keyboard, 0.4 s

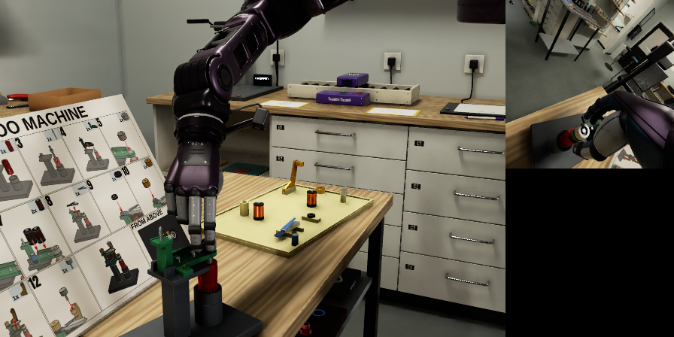R -59 268 653, 0 100 1, -5 1 -100, 36, tips 13 15 105, 20 64 106, 5 64 105, -8 34 51, -18 33 47. Base. Camera 402, 0 27 96, 100 0 0

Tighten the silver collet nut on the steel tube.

> f4 q39 x9 thumb 0 6 0 index 0 -7 0 middle 0 -7 0 ring 0 0 2 little 0 0 1
